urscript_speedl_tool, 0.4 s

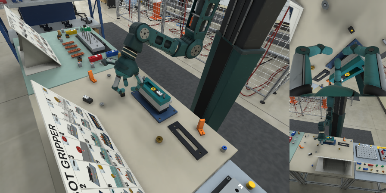R -60 456 533, -1 100 0, 69 0 73, 30, tips 0 -24 136, 19 11 136, -21 12 137. Base. Camera 551, 2 68 73, 100 -4 0

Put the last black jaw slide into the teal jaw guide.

speedl(in_tool([0.189, -0.159, 0.056, -0.02, -0.01, 0.41]), a=5)
rq_move(203)
set_thumb([0.000, 0.000, 0.000])
set_index([0.000, 0.000, 0.000])
set_middle([0.000, 0.000, 0.000])
set_base([0.000, 0.000, 0.000])
